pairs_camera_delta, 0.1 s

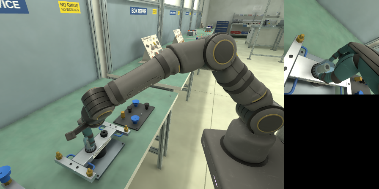R -183 152 504, 0 88 48, -66 -36 66, 26, tips 14 13 105, 13 64 105, 6 38 58. Base. Camera 1301, 0 -88 -48

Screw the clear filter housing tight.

position x=+0 y=+0 z=+0 grip=-5 thumb thumb_x=-18 thumb_y=+5 thumb_z=+0 index index_x=+16 index_y=-5 index_z=+0 middle middle_x=+0 middle_y=+0 middle_z=+0 | base forward=+0 left=+0 turn_left=+0.0
